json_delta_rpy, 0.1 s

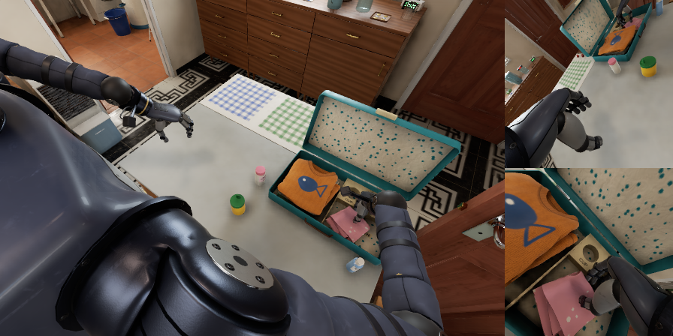R 543 -369 43, -19 -3 -98, 97 15 -19, 29, tips 15 25 124, 21 68 125, 5 70 124, -12 68 122, -28 70 109. L 377 257 202, 0 0 -100, -80 59 0, 61, tips 15 -9 125, 21 -85 125, 4 -86 126, -12 -85 122, -27 -88 109. Base. Camera 87 -258 765, 47 33 -82, 57 -82 -1

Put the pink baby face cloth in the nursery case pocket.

{"right": {"position": {"x": -0.5, "y": 0.0, "z": 0.4}, "grip": 0.40}}
